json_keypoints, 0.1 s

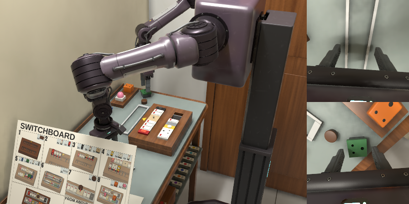R 487 -286 73, -1 0 -100, 70 -71 -1, 60. L 420 213 56, -1 0 -100, 29 96 0, 74. Base. Camera -171 1081 935, 35 -77 -53, -91 -40 -1
{"right": {"points": [487.6, -286.9, 192.9, 458.7, -258.1, 73.2, 514.8, -314.7, 72.5]}, "left": {"points": [420.2, 213.3, 176.0, 433.3, 257.8, 55.8, 405.8, 168.2, 56.2]}, "base": [0.0, 0.0, 0.000]}

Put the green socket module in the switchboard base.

{"right": {"points": [487.2, -286.2, 193.0, 458.6, -257.6, 73.2, 514.8, -314.1, 72.8]}, "left": {"points": [419.9, 213.6, 176.2, 433.0, 258.0, 56.0, 405.5, 168.4, 56.4]}}
